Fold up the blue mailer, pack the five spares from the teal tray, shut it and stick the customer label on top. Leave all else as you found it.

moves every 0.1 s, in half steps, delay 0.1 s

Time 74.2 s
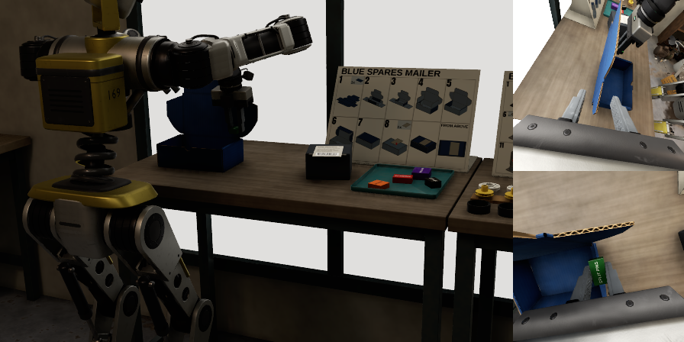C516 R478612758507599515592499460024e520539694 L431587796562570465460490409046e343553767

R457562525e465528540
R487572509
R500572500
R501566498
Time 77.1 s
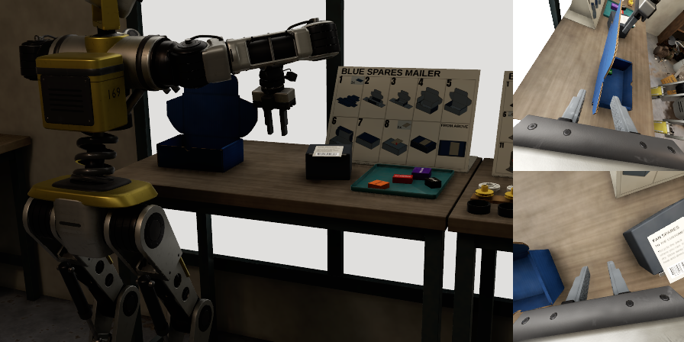C516 R513610735508598516588500452033e535540661 L431587796562570465460490409046e343553767

R599496423500512500500
R601496422500512500500
R601496422498512499500
R600496424498512499500
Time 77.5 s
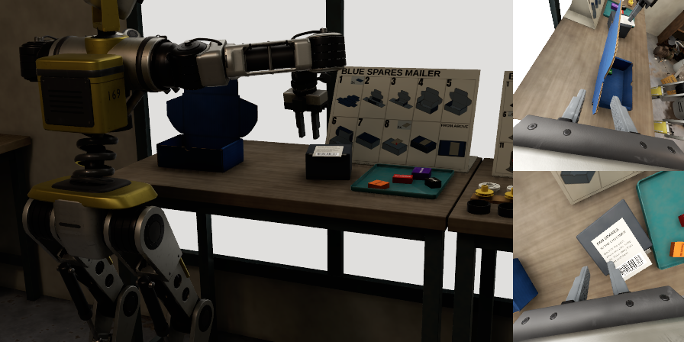C516 R534609718509598515583501444033e536545639 L431587796562570465460490409046e343553767

R600496424498512499500
R599502423501512498500
R594518426501512498500
R588538431498512499500
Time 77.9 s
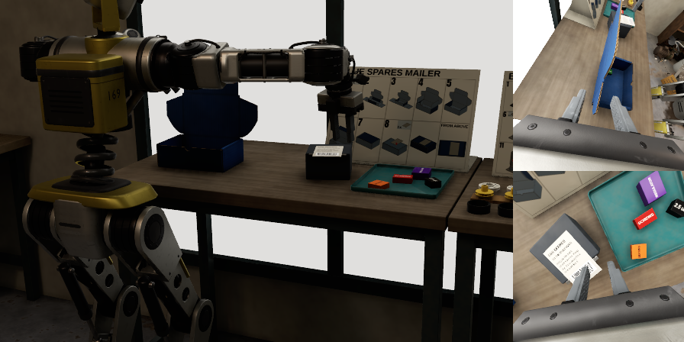C516 R556609702510598514578501437033e532549624 L431587796562570465460490409046e343553767

R576558442498510499500
R563566452501508498500
R539550468501506498500
R519526485
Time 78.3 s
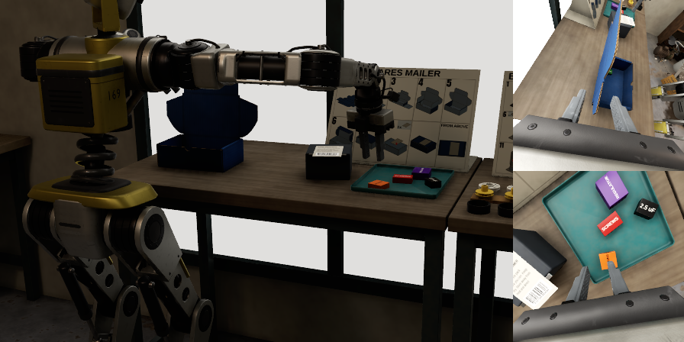C516 R572620689511598513573501432033e531551620 L431587796562570465460490409046e343553767

R506510495
hold
R500500500
hold
